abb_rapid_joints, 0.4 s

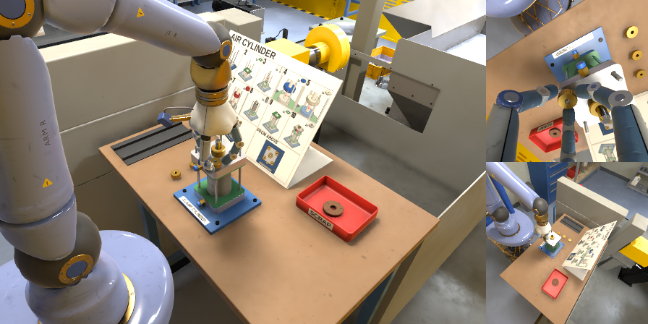R joints 1 0 6 121 0 59 -21, 392 31 165, 0 0 -100, 89 45 0, 29, tips 0 -22 145, 19 10 144, -19 14 146. Torso joints 503. Base. Camera 1 -407 646, 57 52 -64, 69 -72 3
MoveAbsJ [0.8,-0.1,6.1,120.8,-0.1,59.0,-21.3], vmax, fine, tool0;
g_MoveTo 28.8;
Set_thumb [0.0,-22.0,145.1];
Set_index [18.7,10.1,144.4];
Set_middle [-19.5,14.1,145.5];
Set_torso [503.4];
Set_base [0.0,0.0,0.0];

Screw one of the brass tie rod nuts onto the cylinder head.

MoveAbsJ [0.7,-0.2,5.8,120.8,0.2,59.1,-61.3], vmax, fine, tool0;
g_MoveTo 34.6;
Set_thumb [0.0,-25.5,146.3];
Set_index [22.0,12.4,146.7];
Set_middle [-21.5,13.0,146.6];
Set_base [0.1,0.0,0.0];
